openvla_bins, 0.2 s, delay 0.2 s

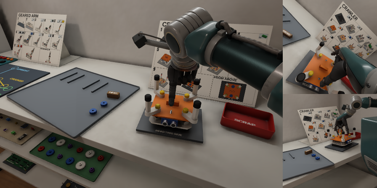R 100 -9 509, -2 83 55, 28 -53 80, 71, tips 15 -12 123, 15 105 124, 6 43 75, -10 40 66, -22 39 60. Camera 377, -1 -85 -53

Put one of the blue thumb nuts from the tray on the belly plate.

117 115 122 128 128 128 125 128 134 128 128 121 128 128 128 128 128 128 128 128 128 128
